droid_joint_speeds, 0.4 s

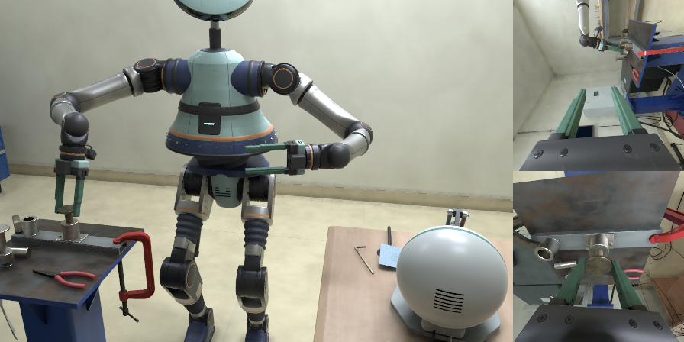R joints 69 48 -71 92 -119 81 -128, 550 -276 856, 32 -6 -95, 17 98 0, 48. L joints 15 56 -14 98 143 -56 8, 467 205 1002, 33 -94 0, 2 0 -100, 48. Torso joints 305. Camera 1580 447 1406, -92 -19 -36, -20 98 0

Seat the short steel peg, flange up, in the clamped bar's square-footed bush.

[-0.04, -0.01, -0.02, -0.02, -0.03, -0.05, 0.01, 0.52, 0.00, 0.00, 0.00, 0.00, 0.00, 0.00, 0.00, 0.40, 0.000]
